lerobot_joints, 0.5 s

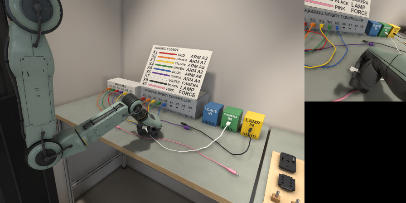R joints -53 -11 122 10 -73 22, 278 387 -3, -27 26 -93, 77 64 -5, 3, tips 23 40 128, 24 71 130, 8 52 85, -14 49 76. Torso joints 662. Base. Camera 514 -430 493, -24 90 -36, 96 27 4
{"j1.pos": -52.9, "j2.pos": -10.6, "j3.pos": 121.9, "j4.pos": 9.8, "j5.pos": -72.7, "j6.pos": 21.5, "grip.pos": 2, "thumb_x.pos": 22.9, "thumb_y.pos": 39.9, "thumb_z.pos": 127.5, "index_x.pos": 24.2, "index_y.pos": 71.1, "index_z.pos": 129.6, "middle_x.pos": 8.2, "middle_y.pos": 52.0, "middle_z.pos": 85.4, "ring_x.pos": -13.5, "ring_y.pos": 48.5, "ring_z.pos": 75.6, "t1.pos": 662.3, "forward.pos": 0.0, "left.pos": 0.0, "turn_left.pos": 0.0}

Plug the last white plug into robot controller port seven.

{"j1.pos": -52.9, "j2.pos": -10.5, "j3.pos": 121.8, "j4.pos": 9.8, "j5.pos": -72.9, "j6.pos": 21.5, "grip.pos": 0, "thumb_x.pos": 23.7, "thumb_y.pos": 55.8, "thumb_z.pos": 120.5, "index_x.pos": 28.2, "index_y.pos": 53.8, "index_z.pos": 121.3, "middle_x.pos": 8.3, "middle_y.pos": 52.0, "middle_z.pos": 78.5, "ring_x.pos": -13.5, "ring_y.pos": 49.6, "ring_z.pos": 71.3, "t1.pos": 662.2, "forward.pos": 0.0, "left.pos": 0.0, "turn_left.pos": 0.0}
